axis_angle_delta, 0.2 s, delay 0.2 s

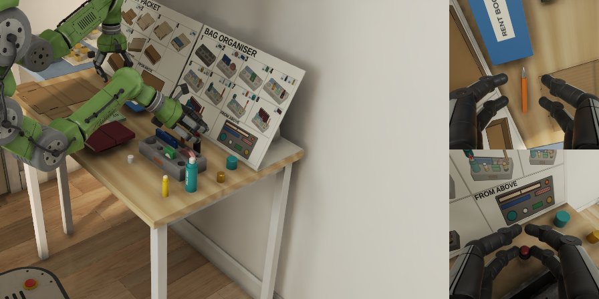R 615 -107 70, 73 -27 -62, -35 -94 0, 2, tips 18 -10 145, 18 9 145, -18 15 146, -18 -14 146. L 558 342 70, 0 -1 -100, -98 20 0, 45, tips 18 30 146, 18 -30 146, -18 -31 147, -18 30 147. Base. Camera -134 -1261 878, 50 69 -53, 83 -56 6

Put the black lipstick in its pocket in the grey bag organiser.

right position: 0.0 0.0 0.2; gripper: 0.0; thumb: 0.0 0.5 -0.2; index: 0.0 -0.8 -0.4; middle: 0.0 -1.2 -0.5; ring: 0.0 1.2 -0.5
left position: 0.0 0.0 0.1; rotation: 0.02 0.00 1.00 2.6; gripper: 4.5; thumb: 0.0 0.0 0.0; index: 0.0 0.0 0.0; middle: 0.0 0.0 0.0; ring: 0.0 0.1 0.0
base: 0.0 0.0 0.0
